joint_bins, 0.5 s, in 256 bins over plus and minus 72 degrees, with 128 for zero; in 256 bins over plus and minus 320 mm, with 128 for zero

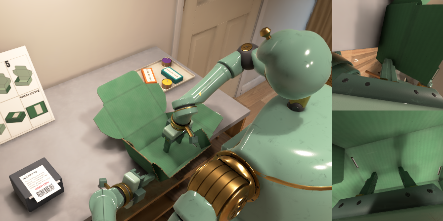R joints 90 15 -113 101 -132 79 67, 421 -29 16, 14 1 -99, -5 100 0, 59. L joints 4 53 -28 110 135 -58 17, 344 150 49, 11 -95 -30, 3 -30 95, 0. Torso joints 362. Base. Camera -131 626 954, 50 -55 -67, -68 -73 8

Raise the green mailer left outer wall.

128 128 128 128 128 128 128 139 130 127 127 128 128 126 129 0 128 128 128 128
